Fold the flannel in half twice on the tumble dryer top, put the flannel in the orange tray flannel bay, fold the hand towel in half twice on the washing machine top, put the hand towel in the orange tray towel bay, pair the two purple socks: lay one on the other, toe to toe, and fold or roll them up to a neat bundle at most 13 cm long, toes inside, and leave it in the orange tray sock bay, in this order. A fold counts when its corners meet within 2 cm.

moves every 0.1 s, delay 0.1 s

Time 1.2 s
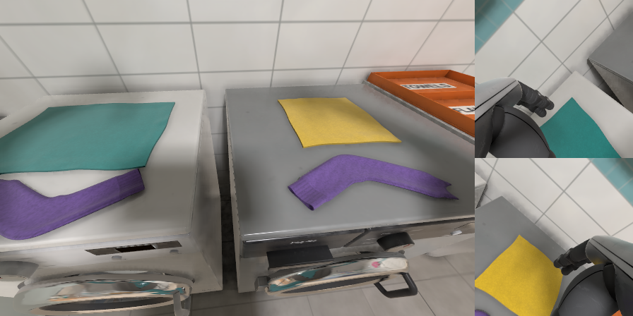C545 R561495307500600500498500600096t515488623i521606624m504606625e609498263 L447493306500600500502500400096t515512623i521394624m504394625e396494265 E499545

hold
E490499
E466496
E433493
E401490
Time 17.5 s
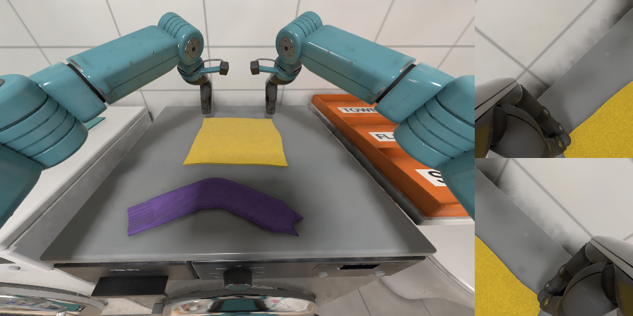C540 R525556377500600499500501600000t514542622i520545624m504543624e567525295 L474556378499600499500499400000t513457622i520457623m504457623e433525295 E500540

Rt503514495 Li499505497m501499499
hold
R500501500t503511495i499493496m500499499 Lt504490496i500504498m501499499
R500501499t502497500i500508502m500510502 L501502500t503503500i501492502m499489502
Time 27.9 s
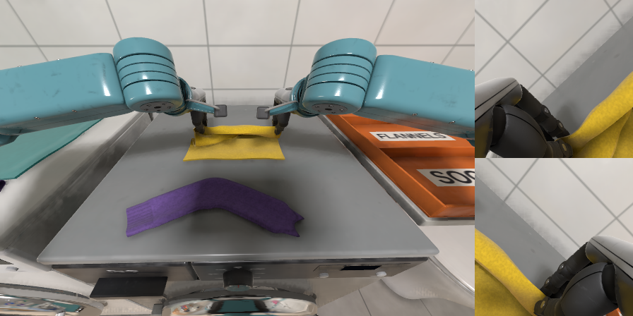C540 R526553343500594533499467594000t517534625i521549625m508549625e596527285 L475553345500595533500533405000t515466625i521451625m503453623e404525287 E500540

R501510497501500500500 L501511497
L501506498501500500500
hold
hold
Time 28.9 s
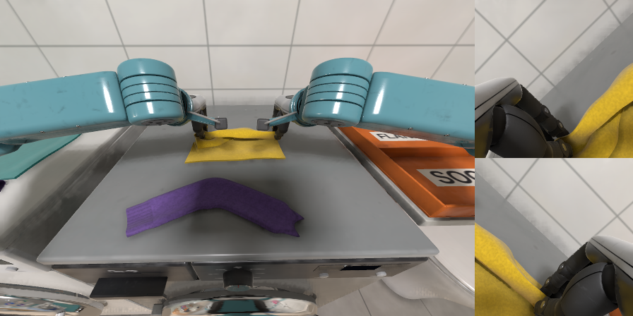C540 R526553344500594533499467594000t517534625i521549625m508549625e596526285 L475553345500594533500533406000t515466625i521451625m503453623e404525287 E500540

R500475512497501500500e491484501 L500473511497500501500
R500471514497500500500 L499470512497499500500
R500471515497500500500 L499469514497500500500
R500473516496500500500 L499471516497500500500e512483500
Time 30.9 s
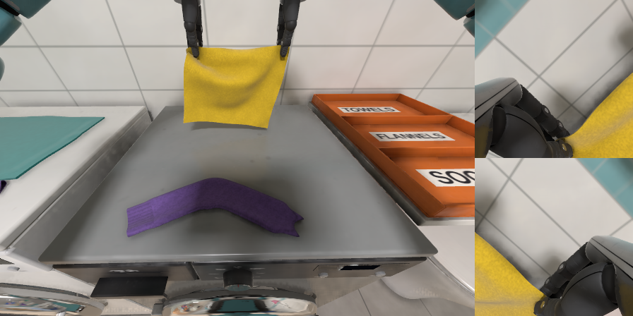C540 R526510362500598518500482598000t516534625i521549625m508549625e572505287 L475510363500598518500518402000t515466625i521451625m503453623e429504287 E500540

hold
R500501500499500500500
R501503499498500500500 L500503500
R500506498498500500500e501499500 L500507500499499500500
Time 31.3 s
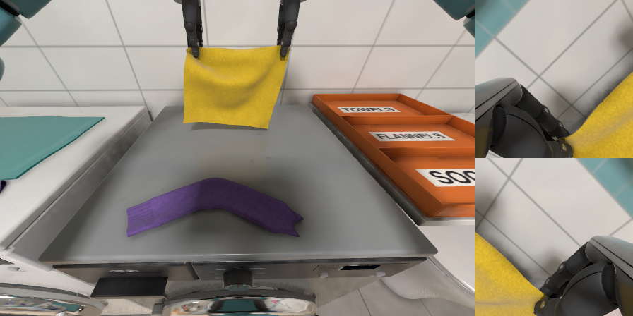C540 R526510362500598517500483598000t516534625i521549625m508549625e572505287 L475511363500598518500518402000t515466625i521451625m503453623e428505287 E500540

R500510496498500500500 L499512499498499500500e495504501
R501513492497500500500 L499516497498500500500
R501514487 L499517492498500499500
R500515484498500500500 L500519488497500500500
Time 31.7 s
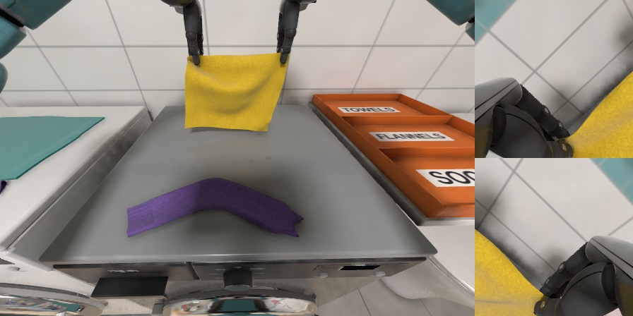C540 R526515360500599514500486599000t516534625i521549625m508549625e576507287 L475516362500599516500516401000t515466625i521451625m503454623e425508288 E500540

R500514482497500500500 L499516484497500500500
R500512480497500500500 L499512480497500500500
R499512480 L499511479e485502497
R499513481498500500500 L500513479497500500500
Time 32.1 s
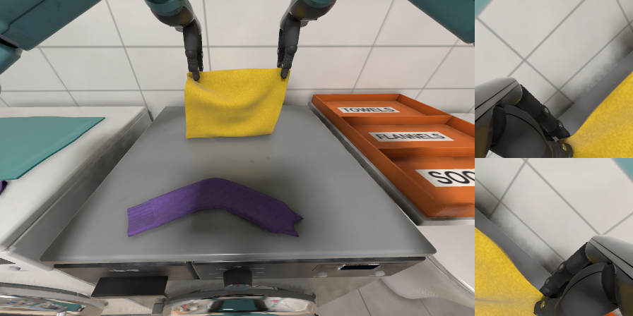C540 R526521352500599511500489599000t516534625i521549625m508549625e582509287 L474523354500599512501512401000t515466625i521451625m503454623e419510288 E500540

R500514482497500500500 L500514479497500500500
R499514483497500500500 L500515481497500500500
R500515483497500500500 L500516482497500500500
R500515483497500500500 L501517481497500500500
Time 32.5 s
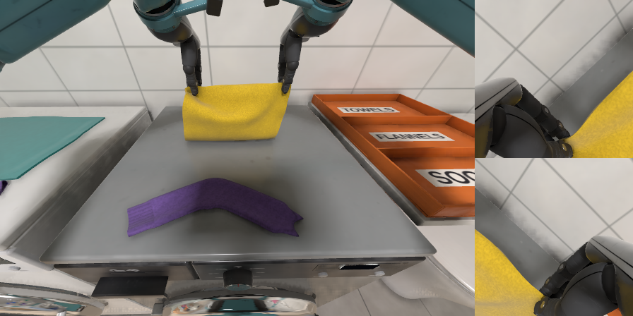C540 R526527344500600508500492600000t516534625i521549625m508549625e586512286 L474529346500600509501509400000t515466625i521451625m503454623e414512287 E500540

R500515483497500500500 L500517482497500500500
R499515483497500500500 L500517483497500500500
R499515483497500500500e508503498 L499518482497500500500e492504498
R500516484 L500517481497500500500
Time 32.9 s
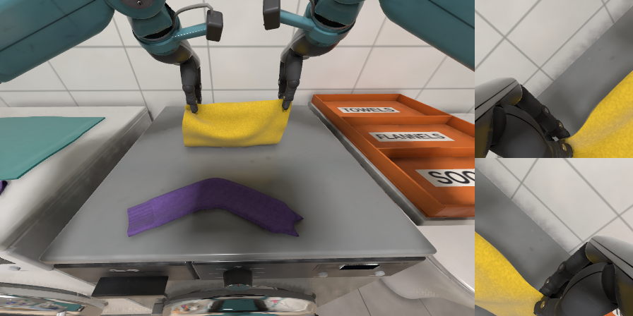C540 R525533336500600505500495600000t516534625i521549625m508549625e589514286 L475536338500600505501505400000t515466625i521452625m503454623e409515287 E500540

R500516484498500500500 L500516482497500500500
R500516485497500500500 L500516484497500500500
R499515486497500500500 L500515486
R500513487498500500500 L500513487498500500500
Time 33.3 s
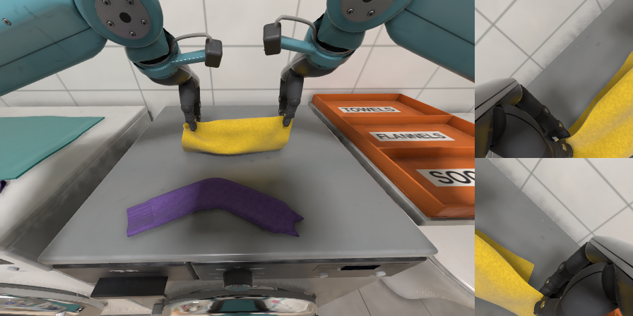C540 R525540330500600501500499600000t516534625i521549625m508549625e592517285 L474543330500600502501502400000t515466625i521452625m503454623e407518286 E500540

R501509490498500500500 L500510490498500500500
R501507493 L500507494498500500500
L500504497
hold
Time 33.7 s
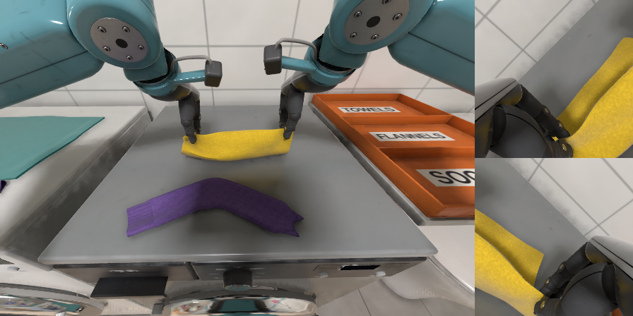C540 R526544326500600500500500600000t516534625i521549625m508549625e593518285 L474547327500600500501500400000t515466625i521452625m503454623e406519286 E500540

hold
hold
hold
hold
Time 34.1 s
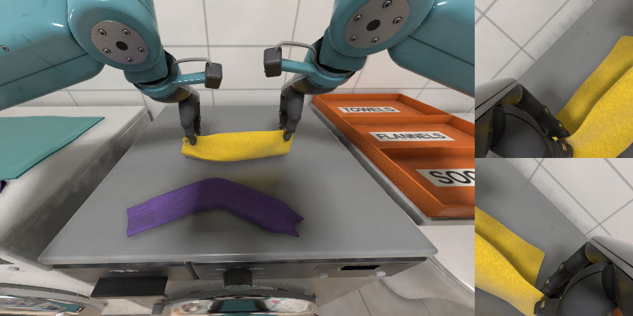C540 R526544326500600499500501600000t516534625i521549625m508549625e593518285 L474547326500600500501500400000t515466625i521452625m503454623e406519286 E500540

hold
R499500503 L499501501
R499500506500499500500 L498501502500499500500
R498502511500498500500 L497502503500498500500
R497503514500497500500 L497503504500497500500
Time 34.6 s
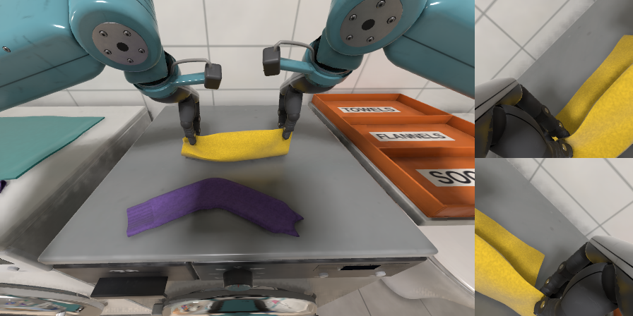C540 R525544328500600499499501600000t516534625i521549625m508549625e593519285 L474547327500600500502500400000t515466625i521452625m503454623e405519286 E500540

R496504517500496500500 L497505505500496500500
R495505518501496500500 L496507506500496500500
R496508518501496500500 L496507506500496500500
R496509518500495500500 L496507506500495500500
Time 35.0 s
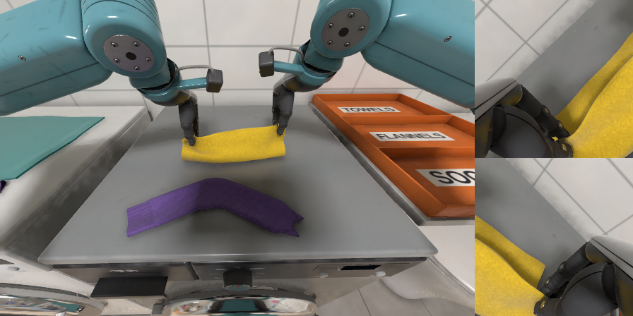C540 R523546335500600500493500600000t516534625i521549625m508549625e590521287 L472550329500600500508500400000t515466625i521452625m503454623e406521286 E500540

R496511517500495500500e496504503 L497508505500495500500
R495512516500496500500 L497509505500496500500
R495513514501496500500 L497510505501497500500
R496516512501496500500 L498511505500497500500
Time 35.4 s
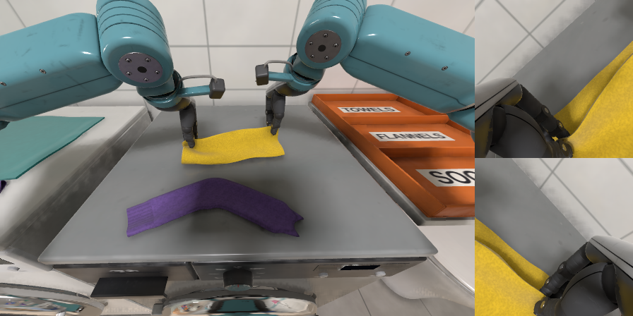C540 R521551342501600499486501599000t517534625i521549625m508549625e588523289 L471554332500600500514500401000t515466625i521452625m503454623e406522287 E500540

R497515510500496501500 L498510505500497500500
R497513508500497501500 L498508504500497500500
R498510506500498500500 L498506502
R500509504 L499506501500498500500
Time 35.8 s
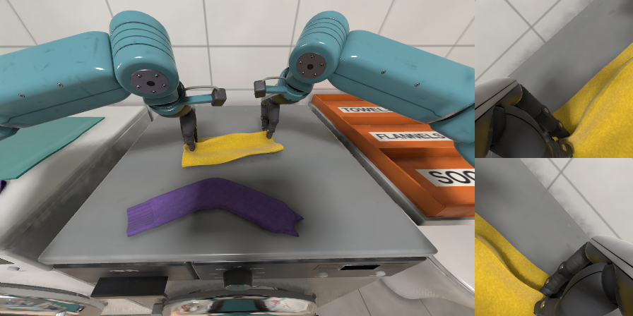C540 R520556346500600500482500598000t517534625i521549625m508549625e588527290 L470557333500600500517500402000t515466625i521452625m503454623e406524288 E500540

R501508502 L499505502
L500502501
Le499496499
hold
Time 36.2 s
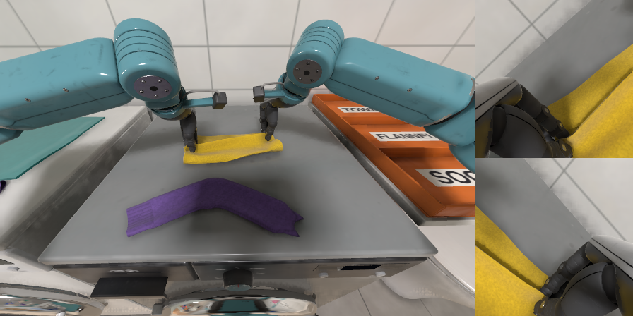C540 R520558346500600500482500598000t517534625i521549625m508549625e588528290 L470558333500600500519500402000t515466625i521452625m503454623e406524288 E500540

hold
hold
R502499500502500500500 L500498500501501500500
R502498500503500500500 L500497500502501501500
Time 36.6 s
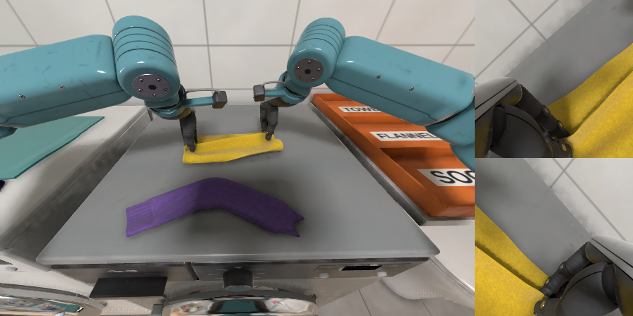C540 R520557346500600501481499598000t517534625i521549625m508549625e588527290 L470557333500600500518500402000t515466625i521452625m503454623e406523287 E500540

R502496499504501501500 L500494500504501501500
R502494499506502501500 L500493501506502501500
R502492500507502501500 L500492502507502501500
R502492500508502501500 L500492503508502501500
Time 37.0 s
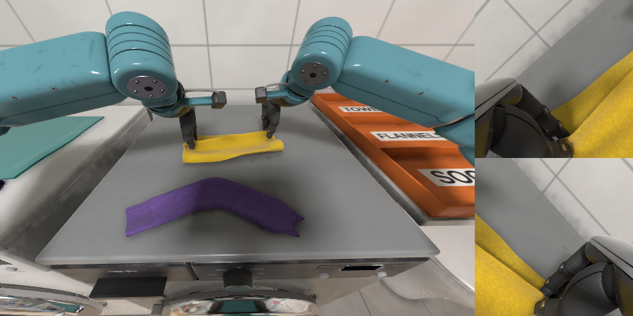C540 R521555346499600508484492598000t517534625i521549625m508549625e590527289 L470554334499600508516508402000t515466625i521451625m503454623e405522287 E500540

R502493500508502502500e507496496 L500493504508503501500
R502495500508502501500 L500495505508503501500
R501496501508502501500 L500496505508502501500
R501496502509502501500 L500496506509502501500
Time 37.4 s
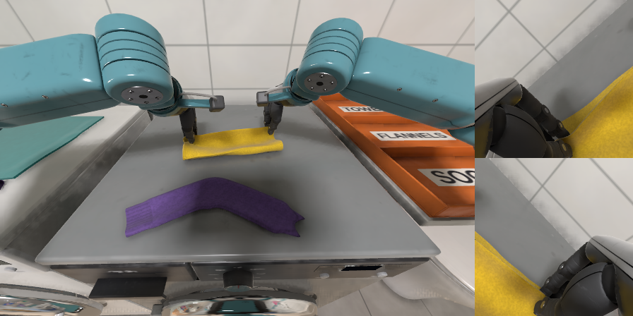C540 R521552347498598520487479597000t517534625i521549625m508549625e593526287 L470552336498598520512520403000t515466625i521451625m503453623e404522286 E500540

R501496503509502501500 L500497507509502501500
R501497504508502501500 L500498508508502501500
R501499504507502501500 L500498508507502501500
R501500503507502501500 L500499507507502501500
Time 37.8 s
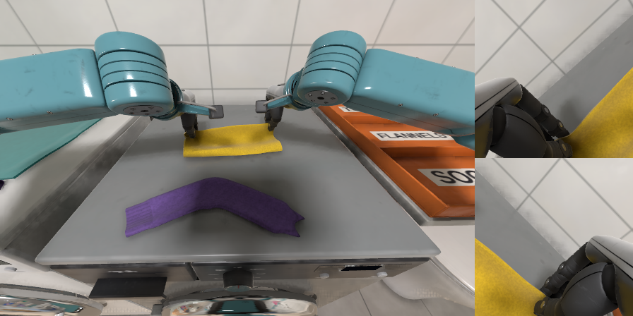C540 R521551348497595532490468594000t516534625i521549625m508549625e594527287 L470550340497595532509532406000t515466624i521451625m503453623e403522285 E500540

R500500502505501501500 L500500505505501501500
R500500503503501500500 L500501504503501500500
L500500502502501500500
R500500501501500500500 L499500501501500500500
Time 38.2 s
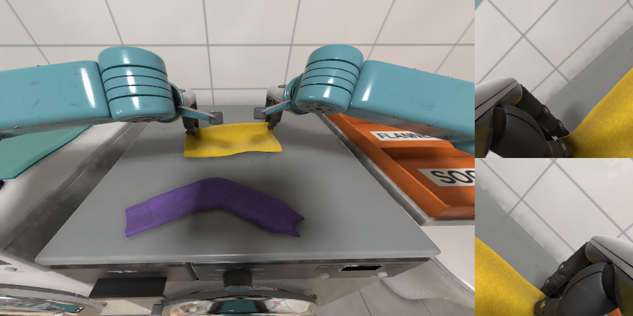C540 R521551350497593537492463592000t516534625i521549625m508549625e594528287 L470550342497593537507537407000t515466624i521451625m503453623e402523285 E500540

L500500500
hold
hold
hold
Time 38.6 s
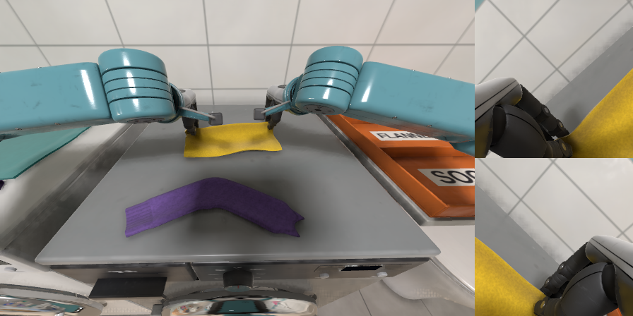C540 R521551350497593538492462592000t516534625i521549625m508549625e594528287 L470550342497593537507537408000t515466624i521451625m503453623e402523285 E500540

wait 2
R500502499499500500500 L500503499
R500505498 L500506498499500500500
R500508496498501500500 L500509497497500500500e500500499
R501510494496501500500 L501511496496500500500
R500508494495501499500 L501509495496500499500
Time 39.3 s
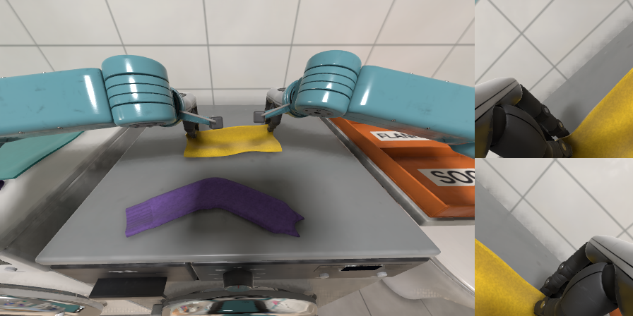C540 R522554349497594535493465593000t516534625i521549625m508549625e594529287 L470554341497594535507535407000t515466624i521451625m503453623e402525286 E500540

R501508496495500499500 L501508496495501499500
R500505496495500500500 L500505496495501500500
R500505495494501500500 L500504496495501500500
R500505496494501499500 L500504497495501500500
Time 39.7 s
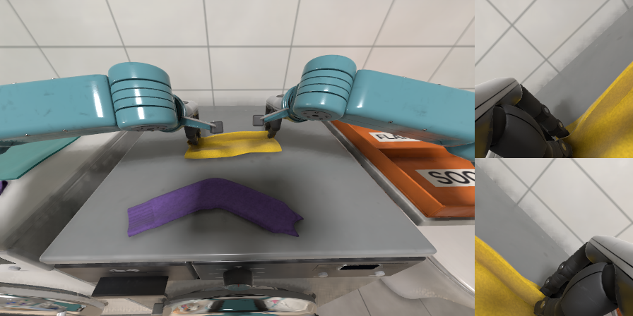C540 R522557347498596528493472596000t516534625i521549625m508549625e594530288 L471557339498596528507528404000t515466624i521451625m503453623e402526286 E500540

R500503497495501499500 L500502497494500500500
R501501498496500500500 L500500497496500500500
R501502499497500500500 L500501499497500500500
hold
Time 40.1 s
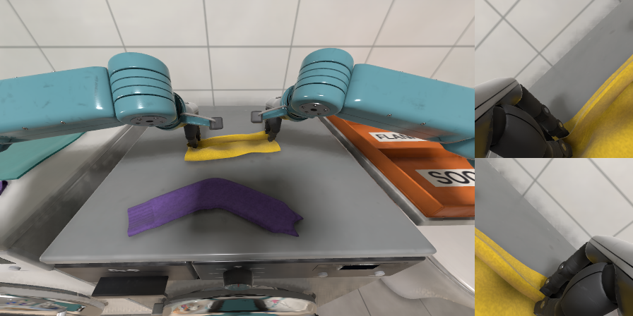C540 R522558345498598522494478597000t516534625i521549625m508549625e593529288 L471558338498598522506522403000t515466624i521451625m503453623e402526286 E500540

hold
hold
hold
R500500500499500500500t502531487i498483492m497492495 L500500501499500500500t504469486i497519490m502503497
R500500501498500500500t500510496i500503499m497507499 L500500501498500500500t501489496i500496501m501489502
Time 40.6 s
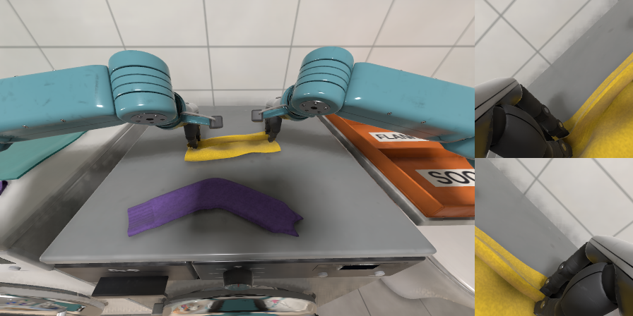C540 R522558345499598520494479598000t516534625i521549625m507549625e593529288 L471558338498598520507520402000t515466624i521451625m503453623e402526286 E500540

R500501503496500500500t499485500i500522502m498522501 L500500503497501499500t500515500i500475501m500472503
R500501505496500499500t499477499i500532500m499533501 L499501504496501499500t500525500i500471500m500468502
R500501505495500499500t499472500i500531499m500528500 L499501504495500500500t500529500i498473498m501474500
R500500504495500500500t499482499i500518498m500515499 L500500504495500500500t500520499i499483498
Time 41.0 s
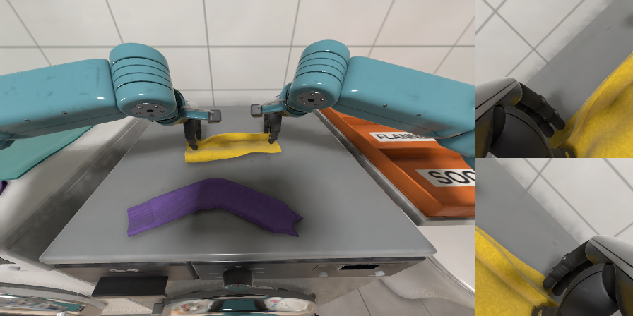C540 R522558346500599514494486599047t515516624i521577626m504579626e591529289 L471558339499599514506514401046t515484624i522424626m503422625e403526287 E500540

R500500504495500500500t499489499i500506499 L500500504496500500500t500513499i500493499m501495500
R499500504496500500500 L500501504496500499500
R499500504496500500500i500499501 L500501504495500499500
R500501504495500500500t500500501 L500501504495500500500t500501500
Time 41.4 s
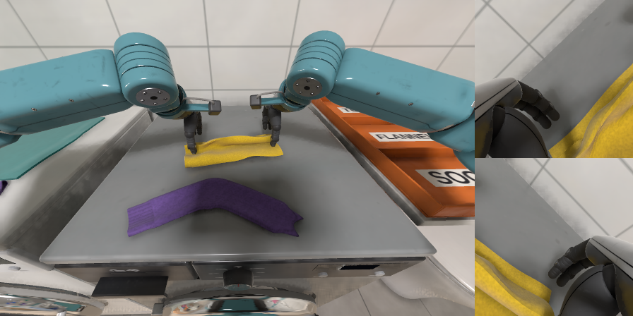C540 R522558348499600507494493600062t515506623i521583625m504583625e589528290 L471559340500600507506507400064t515495624i521417625m504417625e404526287 E500540

R500501503496500500500t501504501 L499500503497500500500t500499500
R500501502 L499500502498500500500t500497501
R500500501499500499500t500504500 Lt499496501
Lt500495501
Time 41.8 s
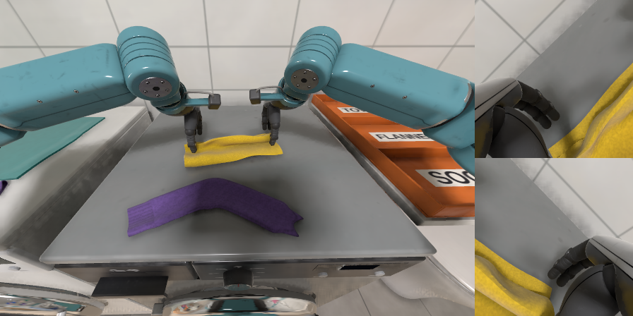C540 R522559349500600503494497600059t515509624i521583626m504583625e587528290 L471559341500600504506504400062t515494624i521417625m504417625e405526288 E500540

R500500500500500500500
Rt500501500 Lt500496500
hold
hold
Lt500498500
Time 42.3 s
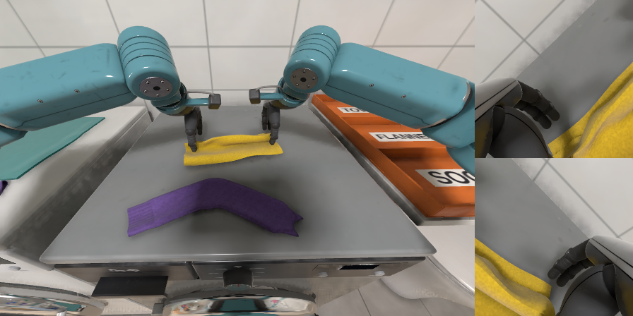C540 R522559349500600503494497600058t515510624i521583626m504583625e587528290 L471559341500600504506504400058t515489624i521417625m504417625e405526288 E500540

hold
hold
R500496501499500500500 L500496500499500500500
R500491501 L499490500498500500500
R500484500498500500500 L499483500498500500500t500501500
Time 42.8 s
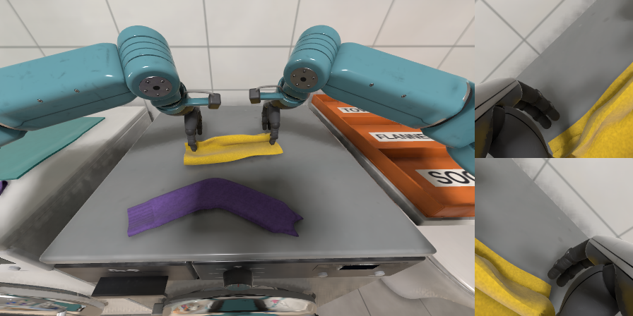C540 R522557349500600502494498600057t515510624i521583626m504583625e587527290 L470558341500600503506503400056t515488624i521417625m504417625e406525288 E500540

R500478499498500500500 L499478499498500500500e503486498
R500475498 L499476498498500499500
R501476496e498484497 L499476497
R502477494 L499477494
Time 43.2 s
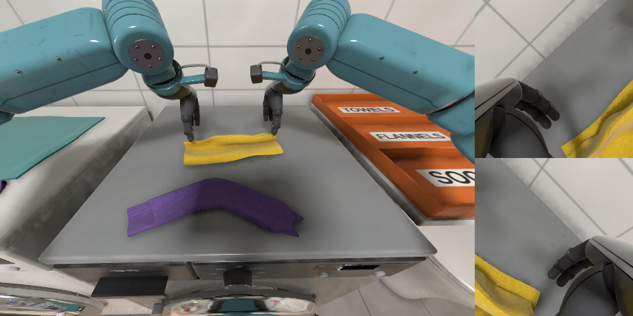C540 R522548348500600500494499600057t515510624i521583626m504583625e585522290 L470548340500600500506500400057t515489624i521417625m504417625e407519287 E500540

R503479492 L499479491
R502484492 L499483491
R501488494 L499489494
R500494497 L499494497
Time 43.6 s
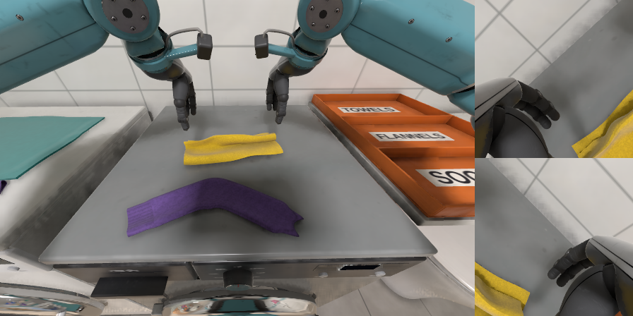C540 R523540345500600501494499600057t515510624i521583626m504583625e586518288 L470540337501600500506500400057t515489624i521417625m504417625e407516286 E500540

hold
R500500500
hold
R500501500t500503500i500497500m500497500 L501501500t500497500i500504501m500503500
R499504499499499500500t500509500i500492500m500492500 L501505500500499501500t500492500i500509501m500508500
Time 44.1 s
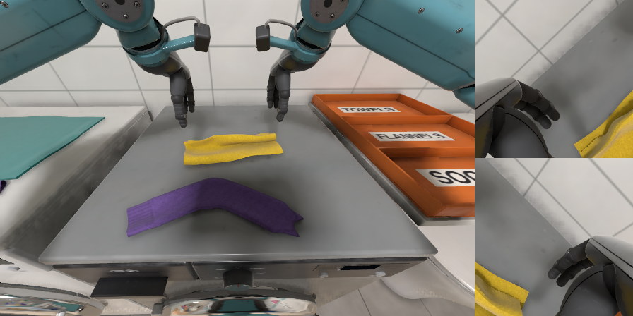C540 R523539344500600501494499600057t515511624i521583626m504583625e585518288 L469539337501600500506500400057t515489624i521417625m504417625e407515285 E500540

R497509498499497500500t500512500i500488500m500488500 L502510499t500488500i500512500m500512500
R495516497500495500500t500507500i500492500m500492500 L502516499500499500500t500497500i500504500m500505500
R494521497500494500500t500508499i500495499m500498499 L503520499500498500500t500491499i499505499m500503499
R495523497500494500500t500499500i500497500m500499500 L503522499500498500500t499500500i500503500m500502500e499507502
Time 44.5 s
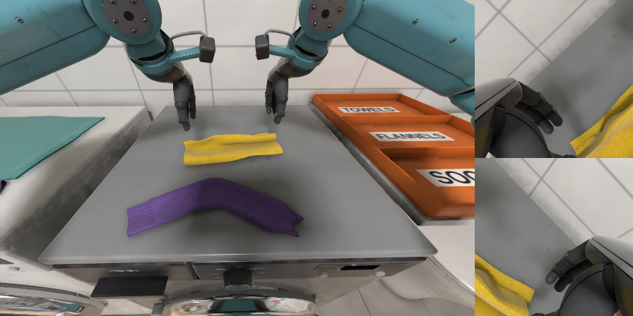C540 R521544343500600500489500599037t515521624i521572626m504573625e587521289 L470544336500600500508500400039t515480625i521426626m504426625e407518286 E500540

R495523497500494500500t500502500m500497500 L503523498500498500500t500497500i500504500m500504500
R497523497500496500500t500504499i500496499m500498500 L502523498t500496500i500503500m500502500
R498522498500498500500t501519496i500488497m500494499 L502522498t502482495i499511497m500506498
R499518499t500499500i500499500m499500500e503506500 L501518499t500497500i500502500m500501500
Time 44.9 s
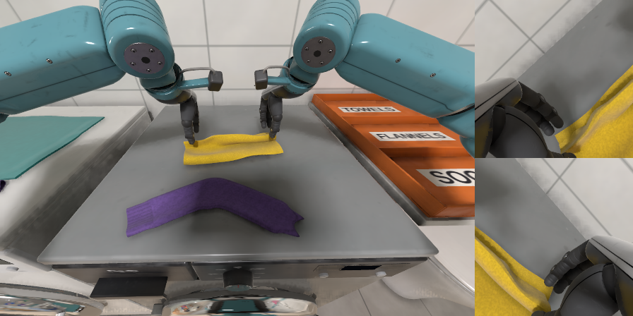C540 R520554342500600500482500598030t515524624i521568625m504571625e589527289 L471553335500600500510500401031t515476624i521431625m504429625e406522287 E500540

R499512500t501506499i500496499m500497499 L500512499t500503501i500498501
R500506500t499492502i500507502m500501501 L500506499
hold
Ri500505501 Li500499500
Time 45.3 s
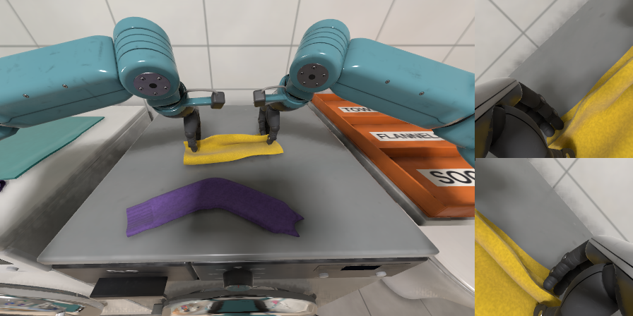C540 R519558342500600500481500598024t515528623i521566625m504569625e589527289 L471558335500600500510500401029t515475625i521431626m504430625e406524287 E500540

hold
hold
R500501500 L500501500
hold
R500502500 L500502500
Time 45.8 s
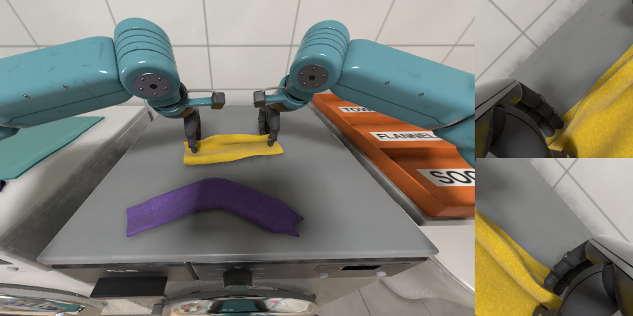C540 R519558342500600500481500598029t515525624i521569625m504569625e589528289 L472558335500600500510500401030t515475625i521431626m504430625e406524287 E500540

R500502500 L500502500
R500502500 L500503500
R500502500
L500502500
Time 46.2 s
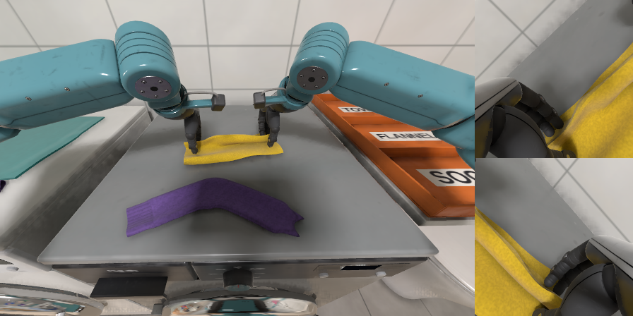C540 R519559342500600500481500598029t515525624i521569625m504569625e590528289 L472559335500600500510500401030t515475625i521431626m504430625e405524287 E500540

L500502500
Rm500501500
hold
Lt500501499m499500500
Ri500501501
Rt500496501i500504501m499505501 Lt499504499i500498499m499498500
R500502500t500489500i500511500m499512500 Lt499510500i501491499m500491500
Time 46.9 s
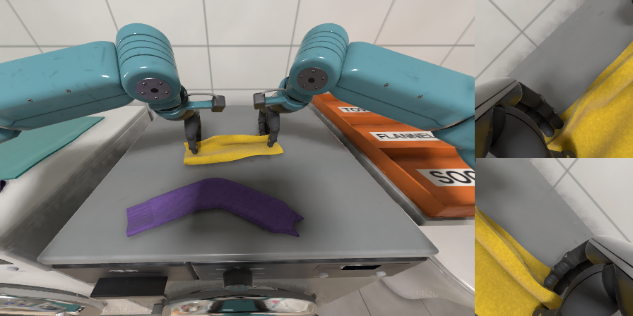C540 R519559342500600500481500598029t515525624i521569626m504569625e590528289 L472559335500600500510500401030t515476624i521431626m504430625e405524287 E500540

Rt501481500i500519500m499519500 L500502501t500517500i501484499m500484500
Rt501475499i500525498m500525499 Lt500524499i501477499m500477499
Rt501477498m500520499 Lt500524499i500485500m500477499
Rt500483498i500505500m501505500 Lt500520499i499494501m501482499
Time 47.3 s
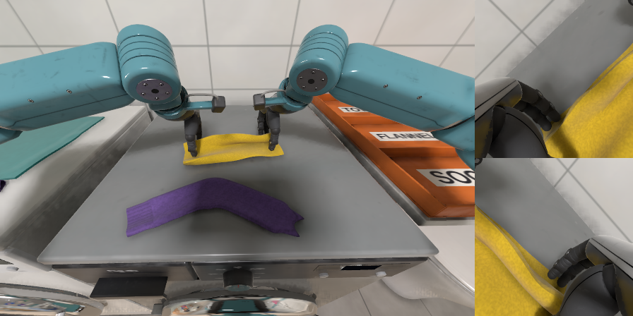C540 R519559342500600500481500598071t516505624i521591625m503591625e590528289 L471559335500600500510500401065t515493624i522412624m504413625e405524287 E500540

R500501500i500496501m501496501 L500501500t500512499i499501501m501492500
Rt500497499 L500501500m500505501
R500502500t500501500m500496500 Lt501500500m500509501
Rt500504501 L500501500t501497500m500508501
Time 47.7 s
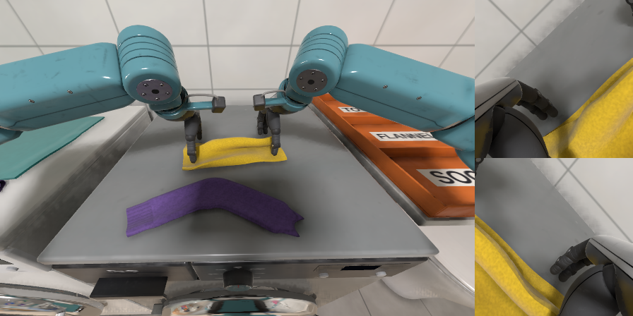C540 R519559342500600500481500598083t516493622i521591626m504591625e590528289 L472560335500600500510500401086t515508623i521410625m504404625e405524287 E500540

R500502501t500506501m500499500 L500502500t501494501
R500502501t500508501 Lt500492501m500502500
Rt500508500 Lt500492501
Rt499507500 Lt500492501
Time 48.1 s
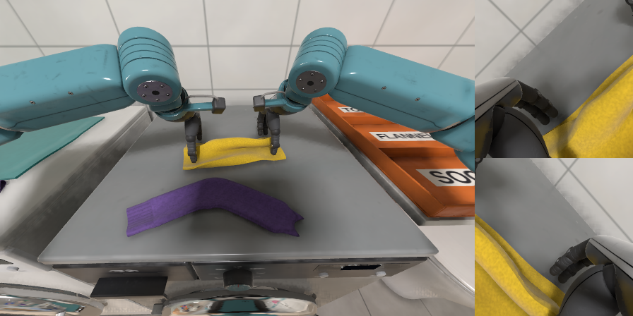C540 R519560342500600500481500598076t516499624i521590626m504590625e590529289 L472560335500600500510500401077t515502624i521410625m504410625e405525288 E500540

Rt499506500 Lt500493500
L499502501t500494500
Rt499503501 Lt500494500
hold
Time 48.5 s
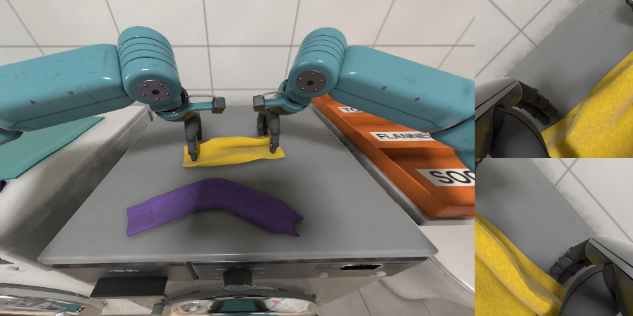C540 R519560342500600500481500598071t515504624i521590626m504590625e590529290 L471560335500600499510499401072t516497624i521410625m504410625e405525288 E500540

Lt500496501
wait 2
Lt499497501
hold
L500502500
Lt499497500
hold
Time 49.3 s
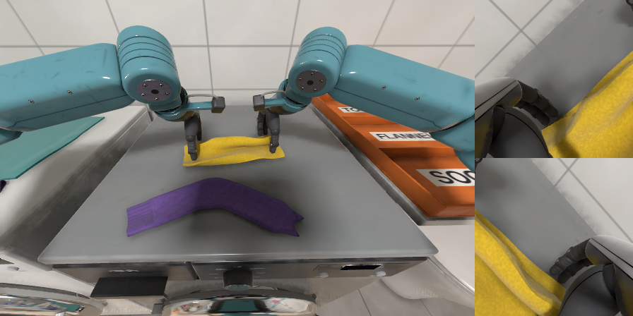C540 R519560342500600500481500598071t515504624i521590626m504590625e590529290 L471560335500600499510499401070t515495625i521410625m504410625e405525288 E500540

Rt500502500 Lt499498500
R500500501500500500500t500504500i500498500m500497500
R500499501i500496500m500496500 Lt499499500
R500497500i500496500
R499492499t501513500i500493500m500496500
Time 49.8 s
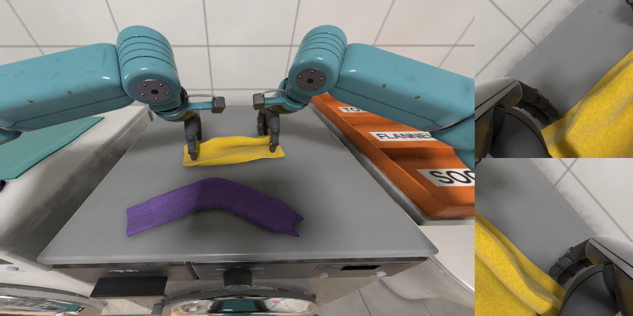C540 R519559342500600499481501598065t515507624i521587626m504586625e589528289 L471560335500600499510499401070t515495625i521410625m504410625e405525288 E500540

R498487498501499500500t501524498i500486499m500493499
R496486496500499500500t501524497i500486499m500492499 Lt500499500
R496488494t499491500i500504500m500502500
R500501501500500500500 L500500500500500500500
